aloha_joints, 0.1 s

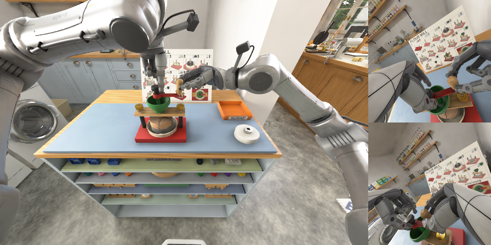R joints 61 52 -29 113 -99 48 -95, 548 14 221, -14 93 -34, 99 15 0, 17, tips 15 31 134, 26 65 135, 7 63 135, -11 47 60. L joints 101 52 -54 127 86 -116 112, 534 86 223, 1 -1 -100, -94 -33 0, 21, tips 14 -25 134, 16 -77 135, 6 -46 80, -11 -44 71. Torso joints 555. Camera 141 1 385, 77 1 -63, 2 -100 0
[1.757, 0.903, -0.940, 2.220, 1.505, -2.023, 1.947, 0.20, 0.014, -0.025, 0.134, 0.016, -0.077, 0.135, 0.006, -0.046, 0.080, -0.011, -0.044, 0.071, 1.068, 0.911, -0.503, 1.972, -1.730, 0.840, -1.653, 0.17, 0.015, 0.031, 0.134, 0.026, 0.065, 0.135, 0.007, 0.063, 0.135, -0.011, 0.047, 0.060, 0.555]

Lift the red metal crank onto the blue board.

[1.751, 0.910, -0.938, 2.222, 1.500, -2.018, 1.935, 0.20, 0.014, -0.025, 0.134, 0.016, -0.077, 0.135, 0.006, -0.047, 0.080, -0.011, -0.044, 0.071, 1.068, 0.910, -0.503, 1.972, -1.729, 0.840, -1.654, 0.02, 0.016, 0.043, 0.130, 0.025, 0.061, 0.134, 0.006, 0.057, 0.133, -0.011, 0.046, 0.060, 0.555]
